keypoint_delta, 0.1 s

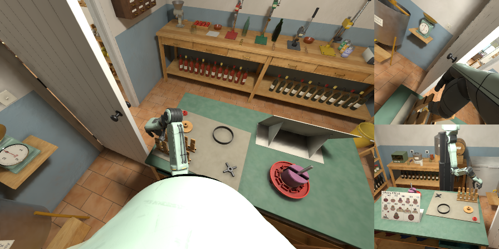R -181 728 450, 0 100 0, -91 0 41, 19, tips 19 30 149, 20 82 150, 8 52 89, -13 48 80. Base. Camera 895, 0 80 60, 100 0 0

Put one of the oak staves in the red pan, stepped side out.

R500514500505501498497501502t500500500i500501500m500500500r500500499 B500500500
